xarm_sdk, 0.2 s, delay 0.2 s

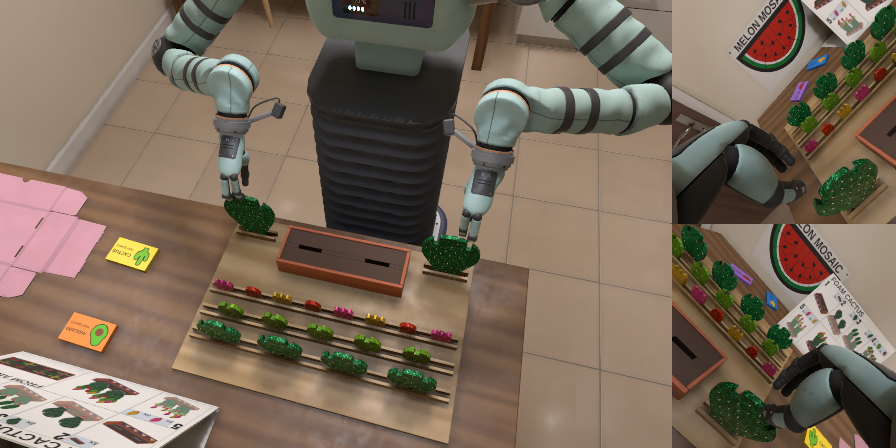R 381 -201 177, 0 0 -100, 100 1 0, 19, tips 13 23 104, 18 54 105, 4 56 105. L 384 223 205, 0 0 -100, -100 0 0, 19, tips 13 -23 104, 18 -54 105, 4 -56 105. Base. Camera 899 179 934, -53 -20 -83, -27 96 -6
right.set_servo_cartesian([381.1, -201.4, 176.6, -179.9, -0.1, 90.6])
right.set_gripper_position(203)
right.move_thumb(12.9, 23.2, 104.2)
right.move_index(17.6, 54.2, 105.1)
right.move_middle(3.6, 56.0, 104.8)
left.set_servo_cartesian([384.5, 223.5, 205.5, -180.0, 0.0, -89.9])
left.set_gripper_position(202)
left.move_thumb(12.9, -23.2, 104.2)
left.move_index(17.6, -54.1, 105.1)
left.move_middle(3.6, -55.8, 104.8)
base.move(0.0, 0.0, 0.0)

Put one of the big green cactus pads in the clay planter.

right.set_servo_cartesian([381.3, -201.3, 167.7, -179.9, -0.1, 90.6])
right.set_gripper_position(213)
right.move_thumb(12.9, 22.7, 104.7)
right.move_index(17.6, 55.8, 105.1)
right.move_middle(3.5, 56.5, 104.4)
left.set_servo_cartesian([378.2, 206.5, 176.3, -180.0, 0.1, -89.5])
left.set_gripper_position(225)
left.move_thumb(12.8, -22.7, 104.7)
left.move_index(17.6, -56.5, 105.2)
left.move_middle(3.6, -56.3, 105.3)
base.move(0.2, 0.0, 0.0)
